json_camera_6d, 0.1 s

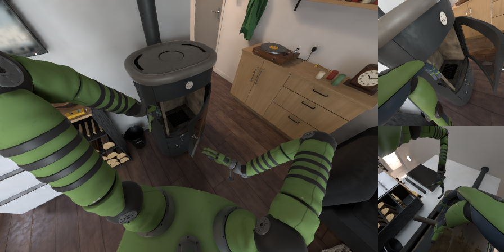R 119 187 843, -72 -16 67, -47 -61 -64, 56, tips 15 5 146, 23 77 144, 6 77 144. L -213 -22 787, 0 62 79, -21 77 -60, 118, tips 15 27 141, 23 -110 144, 6 -110 144. Camera 1530, 0 -62 -79
{"right": {"position": [0.119, 0.187, 0.843], "rotation": [-0.509, 0.780, -0.365, -0.468, -0.606, -0.643], "gripper": 0.056, "thumb": [0.015, 0.005, 0.146], "index": [0.023, 0.077, 0.144], "middle": [0.006, 0.077, 0.144]}, "left": {"position": [-0.213, -0.022, 0.787], "rotation": [0.978, 0.165, -0.130, -0.210, 0.770, -0.603], "gripper": 0.118, "thumb": [0.015, 0.027, 0.141], "index": [0.023, -0.110, 0.144], "middle": [0.006, -0.110, 0.144]}}

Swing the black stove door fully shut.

{"right": {"position": [0.103, 0.193, 0.845], "rotation": [-0.445, 0.833, -0.330, -0.454, -0.527, -0.719], "gripper": 0.056, "thumb": [0.014, 0.005, 0.146], "index": [0.023, 0.076, 0.144], "middle": [0.006, 0.077, 0.144]}, "left": {"position": [-0.213, -0.022, 0.787], "rotation": [0.978, 0.165, -0.130, -0.210, 0.770, -0.602], "gripper": 0.118, "thumb": [0.015, 0.027, 0.141], "index": [0.023, -0.110, 0.144], "middle": [0.006, -0.110, 0.144]}}
